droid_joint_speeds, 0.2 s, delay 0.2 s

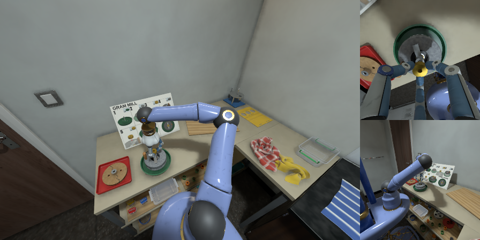R joints -127 -58 -83 113 -58 83 -152, 447 61 121, 0 0 -100, -85 -53 0, 25, tips 0 -21 146, 18 10 146, -18 10 145. Torso joints 487. Base. Camera 16 113 682, 69 -35 -64, -45 -89 0

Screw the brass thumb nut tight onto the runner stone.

[0.00, 0.00, -0.01, 0.03, -0.01, -0.02, 0.02, 0.92, 0.000, 0.000, 0.000, 0.005, -0.001, 0.000, 0.000, 0.000, 0.000, 0.000, 0.000, 0.000, 0.00]
